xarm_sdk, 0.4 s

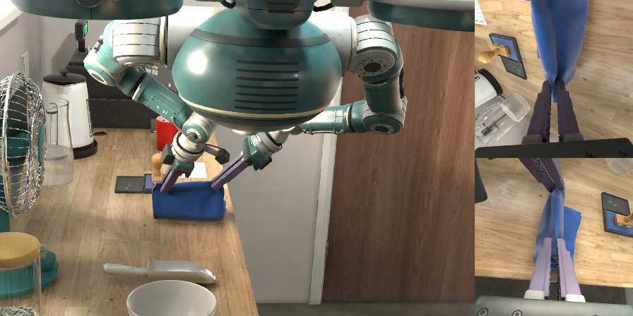R 353 28 98, 17 67 -72, 97 2 24, 7. L 345 145 94, 56 29 -78, -81 -2 -59, 7. Camera -1272 170 697, 94 -11 -31, -10 -99 5
right.set_servo_cartesian([352.8, 28.4, 97.6, 161.4, -40.7, 103.3])
right.set_gripper_position(72)
left.set_servo_cartesian([345.1, 145.4, 93.9, -142.8, 12.8, -79.1])
left.set_gripper_position(79)

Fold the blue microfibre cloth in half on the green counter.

right.set_servo_cartesian([422.5, 30.5, 141.0, 157.9, -39.3, 106.4])
right.set_gripper_position(45)
left.set_servo_cartesian([412.4, 146.6, 132.4, -134.9, 9.8, -78.5])
left.set_gripper_position(64)
